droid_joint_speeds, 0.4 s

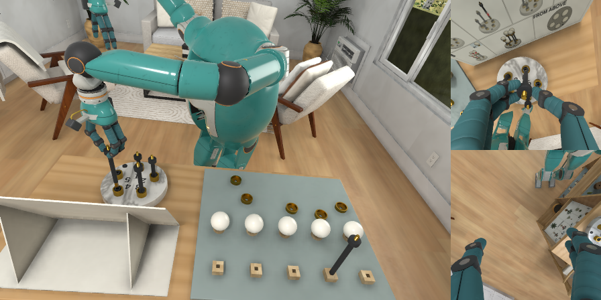R joints -20 134 45 106 131 -87 -54, 353 -305 325, 0 0 -100, 0 100 0, 126, tips 0 -75 146, 12 74 147, -12 74 147. L joints 97 47 -73 73 -83 95 -19, 546 162 197, -1 1 -100, 41 -91 -2, 15, tips 0 17 145, 12 -16 146, -12 -16 146. Torso joints 486. Base. Camera 697 740 646, -56 -55 -62, -75 65 10

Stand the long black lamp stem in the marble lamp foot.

[0.00, 0.00, 0.00, 0.00, 0.00, 0.00, 0.00, 0.00, 0.000, 0.000, 0.000, 0.000, 0.000, 0.000, 0.000, 0.000, 0.000, -0.03, -0.01, -0.02, 0.01, -0.03, -0.03, 0.01, 1.00, 0.000, 0.000, 0.000, 0.000, 0.000, 0.000, 0.000, 0.000, 0.000, 0.000, 0.000, 0.000, 0.000]
